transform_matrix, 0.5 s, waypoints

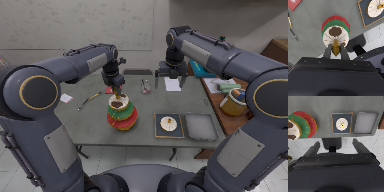R 464 -134 409, 0 0 -100, 0 -100 0, 110. L 495 135 341, 0 0 -100, -62 -78 0, 27. Base. Camera 51 -2 801, 66 -2 -75, -3 -100 0
right matrix: 1.000 0.000 -0.002 0.464 0.000 -1.000 -0.001 -0.134 -0.002 0.001 -1.000 0.409; gripper: 0.110
left matrix: 0.781 -0.625 -0.004 0.495 -0.625 -0.781 0.000 0.135 -0.003 0.002 -1.000 0.341; gripper: 0.027
base: 0.000 0.000 0.000

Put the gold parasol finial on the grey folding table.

left matrix: 0.780 -0.626 -0.004 0.494 -0.626 -0.780 -0.001 0.135 -0.003 0.004 -1.000 0.361; gripper: 0.024
